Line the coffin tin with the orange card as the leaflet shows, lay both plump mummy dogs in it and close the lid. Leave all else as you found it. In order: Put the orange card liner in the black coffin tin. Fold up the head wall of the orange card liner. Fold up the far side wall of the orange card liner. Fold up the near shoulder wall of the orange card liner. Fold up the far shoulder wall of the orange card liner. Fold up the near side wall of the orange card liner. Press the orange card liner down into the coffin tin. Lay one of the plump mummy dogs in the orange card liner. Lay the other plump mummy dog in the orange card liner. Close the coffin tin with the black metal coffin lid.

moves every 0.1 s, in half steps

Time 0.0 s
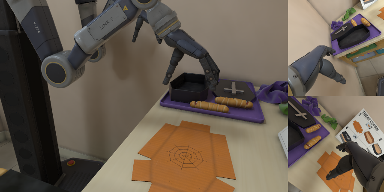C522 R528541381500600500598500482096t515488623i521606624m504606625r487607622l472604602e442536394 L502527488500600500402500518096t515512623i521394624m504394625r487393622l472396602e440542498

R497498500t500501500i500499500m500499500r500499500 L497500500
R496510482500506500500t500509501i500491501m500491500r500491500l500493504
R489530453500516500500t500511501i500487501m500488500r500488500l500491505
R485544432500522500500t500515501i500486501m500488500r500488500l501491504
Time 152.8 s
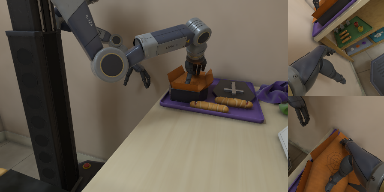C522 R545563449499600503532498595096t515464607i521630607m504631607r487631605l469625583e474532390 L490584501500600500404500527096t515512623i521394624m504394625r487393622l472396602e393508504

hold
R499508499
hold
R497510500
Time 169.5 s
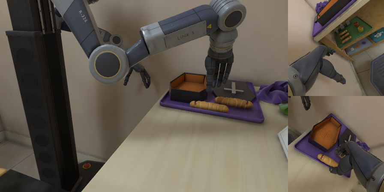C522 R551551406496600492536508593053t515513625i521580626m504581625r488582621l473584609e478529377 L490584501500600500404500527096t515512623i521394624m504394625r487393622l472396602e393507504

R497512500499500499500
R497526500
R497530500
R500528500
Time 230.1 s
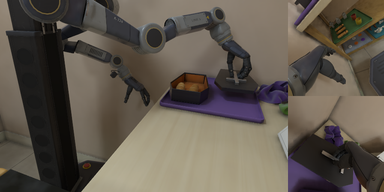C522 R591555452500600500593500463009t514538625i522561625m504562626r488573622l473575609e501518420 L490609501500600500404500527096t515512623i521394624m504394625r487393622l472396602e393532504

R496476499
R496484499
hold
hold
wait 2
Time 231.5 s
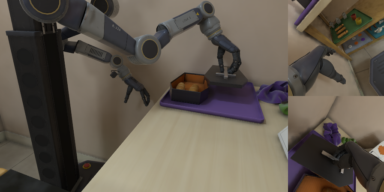C522 R580550451499600498592500461009t514538625i522561625m504562626r488573622l473575609e498527418 L490609501500600500404500527096t515512623i521394624m504394625r487393622l472396602e393532504

R459494496497504500500
R459494496499504501500
R458496495499502501500
R456498496499502501500
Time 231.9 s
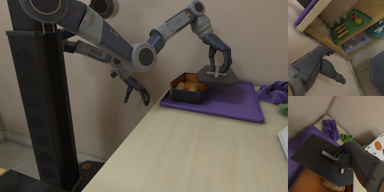C522 R571549451499600497591500458009t514538625i522561625m504562626r488573622l473575609e494533418 L490609501500600500404500527096t515512623i521394624m504394625r487393622l472396602e393532504

R455500495499502501500
R453500494
R453500494
R455500495
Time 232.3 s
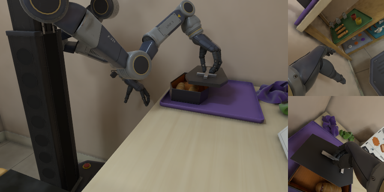C522 R561550450499600496591500458009t514538625i522561625m504562626r488573622l473575609e490539416 L490609501500600500404500527096t515512623i521394624m504394625r487393622l472396602e393532504

R458502495
R460502495
R463500498
R467500499
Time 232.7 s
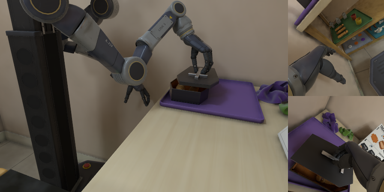C522 R554550449499600496591500458009t514538625i522561625m504562626r488573622l473575609e487543415 L490609501500600500404500527096t515512623i521394624m504394625r487393622l472396602e393532504

R470502499
R472504498
R476508499
R482508502
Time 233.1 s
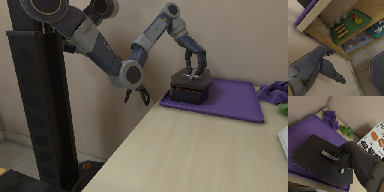C522 R548552450498600496591500458009t514538625i522561625m504562626r488573622l473575609e484546414 L490609501500600500404500527096t515512623i521394624m504394625r487393622l472396602e393533504

R490506502
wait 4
R497498500
hold
R496500499
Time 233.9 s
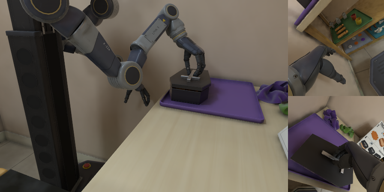C522 R547553450498600496591500458009t514538625i522561625m504562626r488573622l473575609e483547414 L490609501500600500404500527096t515512623i521394624m504394625r487393622l472396602e393533504

R496500499
R497502500
R499502499
R499502499
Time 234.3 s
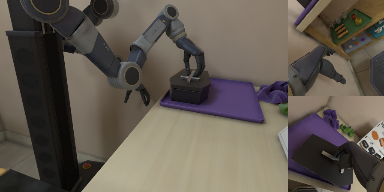C522 R547554450498600496591500458009t514538625i522561625m504562626r488573622l473575609e483547414 L490609501500600500404500527096t515512623i521394624m504394625r487393622l472396602e393533504

R497502497
hold
R497500497
R497502500
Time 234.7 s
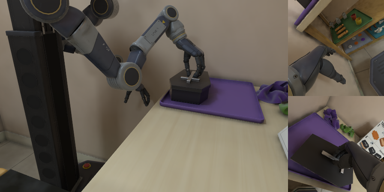C522 R547554450498600496591500458009t514538625i522561625m504562626r488573622l473575609e482548414 L490609501500600500404500527096t515512623i521394624m504394625r487393622l472396602e393533504

hold
R496500499
R497500497
R499502499
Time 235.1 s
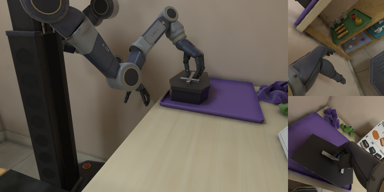C522 R547555450498600496591500458009t514538625i522561625m504562626r488573622l473575609e482548414 L490609501500600500404500527096t515512623i521394624m504394625r487393622l472396602e393533504

R499502499
R497502500
hold
R497500500
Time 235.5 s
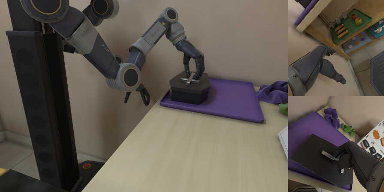C522 R547556450498600496591500458009t514538625i522561625m504562626r488573622l473575609e482548414 L490609501500600500404500527096t515512623i521394624m504394625r487393622l472396602e393533504

R499500499
R499502499
hold
R497500500
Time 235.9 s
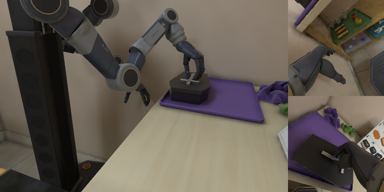C522 R547557450498600496591500458009t514538625i522561625m504562626r488573622l473575609e481549413 L490609501500600500404500527096t515512623i521394624m504394625r487393622l472396602e393533504

R497500500
R497502500
R497502500
R497502500
R499498499
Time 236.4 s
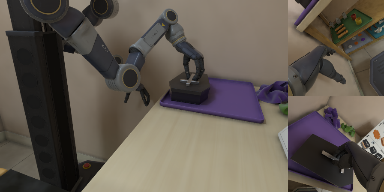C522 R547557450498600496591500458009t514538625i522561625m504562626r488573622l473575609e481549413 L490609501500600500404500527096t515512623i521394624m504394625r487393622l472396602e393533504

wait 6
R497502500
R497508500
R497510500
R499514499
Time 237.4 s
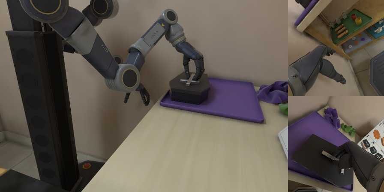C522 R547557450499600496591499458009t514538625i522561625m504562626r488573622l473575609e481549413 L490609501500600500404500527096t515512623i521394624m504394625r487393622l472396602e393532504

R499516499
Rt498508496
R499518499t499509496
Rt499510496
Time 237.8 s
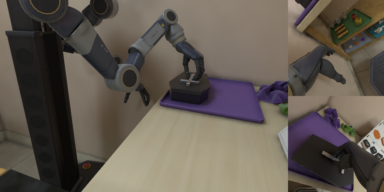C522 R547557450499600497591499458009t513536625i522560625m504562626r488573622l473575609e481549413 L490609501500600500404500527096t515512623i521394624m504394625r487393622l472396602e393533504

Rt499512496i499492497m500492497
hold
R496518499
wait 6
R497506497
R494512497
hold
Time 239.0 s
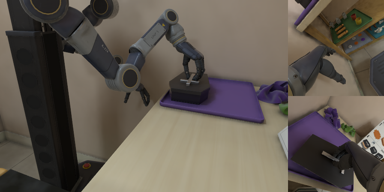C522 R547557450499600497591500458009t512536624i521560624m503561626r488573622l473575609e481549413 L490609501500600500404500527096t515512623i521394624m504394625r487393622l472396602e393533504

Rt499512496
Rt499511496
R494510497
R494508497
R494504497
hold
R496502499
Rt499511496
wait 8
R496500499
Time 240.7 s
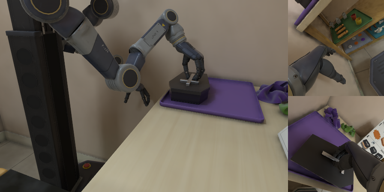C522 R547557450499600496591500458009t512536624i521560624m503561626r488573622l473575609e481549413 L490609501500600500404500527096t515512623i521394624m504394625r487393622l472396602e393533504

R496498499
hold
R497496497
hold
R499494499
R499492499
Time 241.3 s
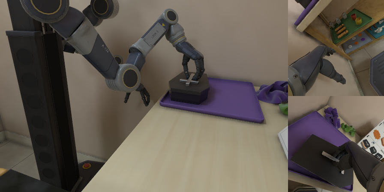C522 R547557450498600496591500458010t512535624i521559624m503561626r488573622l473575609e481549413 L490609501500600500404500527096t515512623i521394624m504394625r487393622l472396602e393532504

hold
hold
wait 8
R499498499
R501498499
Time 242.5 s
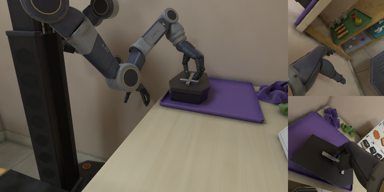C522 R547556450498600496591500458010t512535624i521559624m503560626r488573622l473575609e482548414 L490609501500600500404500527096t515512623i521394624m504394625r487393622l472396602e393533504

hold
hold
R499500499
Rt499511496
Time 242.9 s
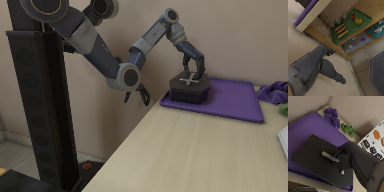C522 R548557450498600496591500458010t512535624i521559624m503560626r488573622l473575609e482548414 L490609501500600500404500527096t515512623i521394624m504394625r487393622l472396602e393533504

R499502499
hold
hold
hold
R499502499
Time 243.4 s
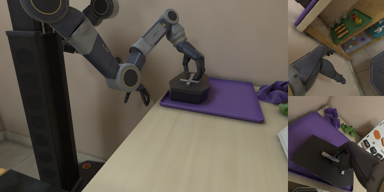C522 R548557450498600496591500458010t512534624i521558624m503560626r488573622l473575609e482549413 L490609501500600500404500527096t515512623i521394624m504394625r487393622l472396602e393533504

R499508499
R497512497
R497518497
R497524497
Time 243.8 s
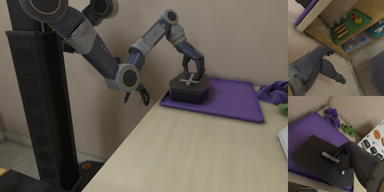C522 R548557450499600497591499458009t511534624i521558624m503559625r488573622l473575609e481549413 L490609501500600500404500527096t515512623i521394624m504394625r487393622l472396602e393532504

R497528497t500511496
R497532497t500509497
R497534497
R497536497
R497536497497500503500
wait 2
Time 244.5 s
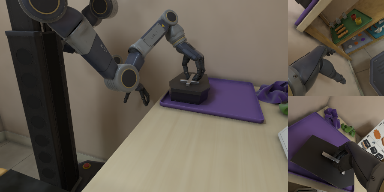C522 R548558450500600497591499458010t511534623i521558624m503559625r488573622l473575609e481549413 L489609501500600500404500527096t515512623i521394624m504394625r487393622l472396602e393533504

R497538497
hold
hold
R497536497
hold
hold
R497538497
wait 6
R497536497
hold
hold
R500514497499500501500
R497526497
R497526497499500501500
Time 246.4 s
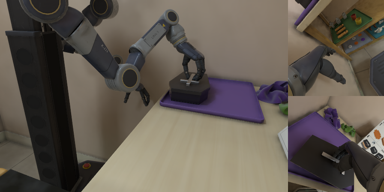C522 R548557450500600497590499457010t510533623i521557624m504559625r488573622l473575609e481549413 L490609501500600500404500527096t515512623i521394624m504394625r487393622l472396602e393533504

R496524496
R496520496t501506499
R496516496
R496514499
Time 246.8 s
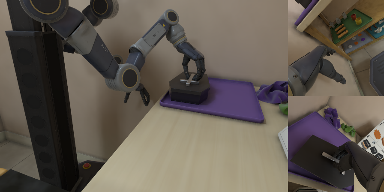C522 R548557450499600497591500457010t510533623i521557624m504559625r488573622l473575609e481549413 L490609501500600500404500527096t515512623i521394624m504394625r487393622l472396602e393533504

R496510499
R496506499
R496504499
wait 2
R494504497t500503499i500497499m500497499
R494502497t499500500i500499500m500499500
Rt500498500i500502500m500502500r500502500l500502500
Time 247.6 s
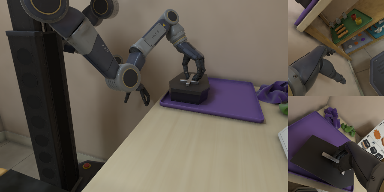C522 R548557450498600496590500457011t510532624i522558624m503559625r488573622l473575609e481549414 L490609501500600500404500527096t515512623i521394624m504394625r487393622l472396602e393533504

R496500499t500497500i500503500m500503500r500503500l500503500
Rt500496500i500504500m500504500r500505500l500505500
R497498500t501491500i500509501m500510500r500508500l500508500
Rt503481500i500518501m500515500r500515500l500514499
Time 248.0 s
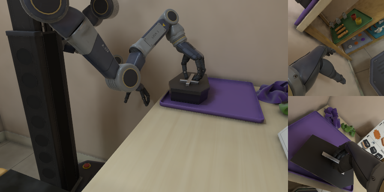C522 R547557450498600496591500457024t511526624i522565624m503566625r488580622l473582609e481549414 L490609501500600500404500527096t515512623i521394624m504394625r487393622l472396602e393533504

R499494499t504475500i500525501m500520500r500518500l500519496
R500486497t503481500m500517500r500515500l500513496
R500476497t502490500i500512500m500513500r500507500l500505498
R499472499r500499500l500498501
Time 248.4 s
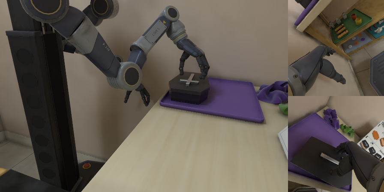C522 R548554450498600496590500457067t515505624i522587625m503586625r488596622l473597606e482547414 L490609501500600500404500527096t515512623i521394624m504394625r487393622l472396602e393533504

R497474500r500495500l499497502
R497474500r500494500l500495502
R496474499l500495502
R497482497r500497500
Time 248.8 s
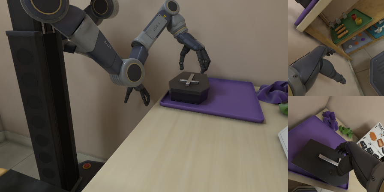C522 R547548450498600496590500457068t515504624i522588625m503588625r488590622l472592608e485545416 L490609501500600500404500527096t515512623i521394624m504394625r487393622l472396602e393533504

hold
hold
hold
hold
R490494487499498496500t500498500i499504500m501504500r500503500l500503499
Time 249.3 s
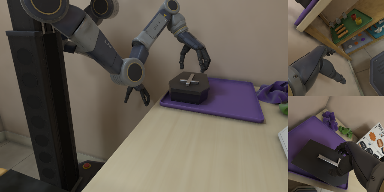C522 R547548450498600496591500458069t515504624i522588625m503588625r488589622l472591609e485545416 L490609501500600500404500527096t515512623i521394624m504394625r487393622l472396602e393533504

R484486476497496492500t500489500i499512500m501512500r500512500l500509496
R480480466498494490500t500482498i499516499m500519499r500515499l500512494
R478476462498494487500t500485498i500512499r500512499
R474474461497494486500i500508498r500509499
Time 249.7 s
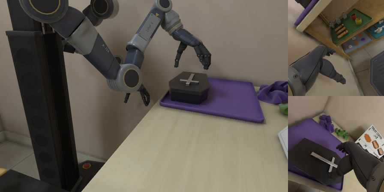C522 R544543443508600495592491462096t515488623i521604624m504606625r488604621l473599605e483548411 L490609501500600500404500527096t515512623i521394624m504394625r487393622l472396602e393533504

R471472458497492486500
R470472454497492486500l499504498
R470472451497492486500i500501500
R467478448497490489500l499505497
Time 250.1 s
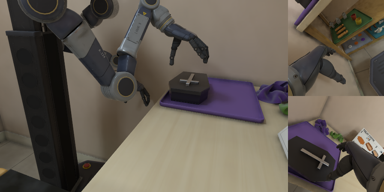C522 R538537433519598493593480468096t515487622i521607623m504607624r488608621l472603603e479553405 L490609501500600500404500527096t515512623i521394624m504394625r487393622l472396602e393533504

R464484445498490490500l499504498
R467488442497490492500
R470492440497490494500
R467492440499490496500
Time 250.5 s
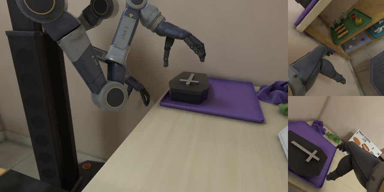C522 R531535420525597494594475476096t515487622i521607624m504607624r488608621l472605602e472558398 L490609501500600500404500527096t515512623i521394624m504394625r487393622l472396602e393533504

R467492442498490493500
R468492444498490493500
R468492444499490496500
R470492445499492496500
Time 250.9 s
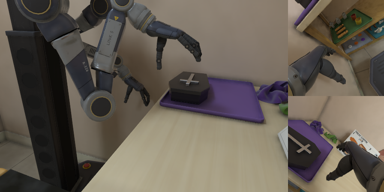C522 R524533408530595495594470483096t515487622i521607624m504607624r488608621l472605602e464562392 L490609501500600500404500527096t515512623i521394624m504394625r487393622l472396602e393533504

R471492449497492494500
R473494454499492496500
R475494456499494496500
R480494463499494496500
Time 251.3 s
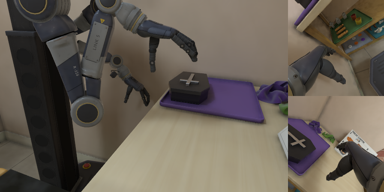C522 R519532398533594495594466489096t515487622i521607624m504607624r488608621l472605602e457565389 L490609501500600500404500527096t515512623i521394624m504394625r487393622l472396602e393533504

R481494471500494497500
R488496483
hold
R500500500
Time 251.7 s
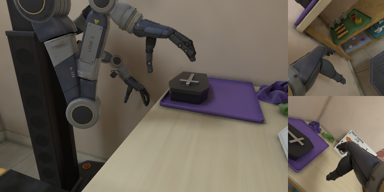C522 R517531395534594496594466491096t515487622i521607624m504607624r488608621l472605602e455565388 L490609501500600500404500527096t515512623i521394624m504394625r487393622l472396602e393533504

hold
hold
hold
hold
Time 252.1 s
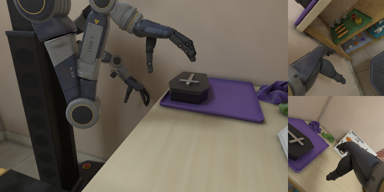C522 R517532395534594496594466491096t515487622i521607624m504607624r488608621l472605602e455565388 L490609501500600500404500527096t515512623i521394624m504394625r487393622l472396602e393533504

hold
hold
hold
hold
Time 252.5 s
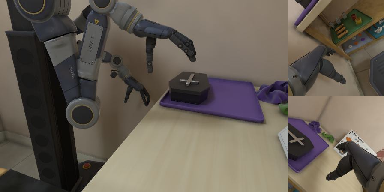C522 R517532395534594496594466491096t515487622i521607624m504607624r488608621l472605602e455565388 L490609501500600500404500527096t515512623i521394624m504394625r487393622l472396602e393533504

done
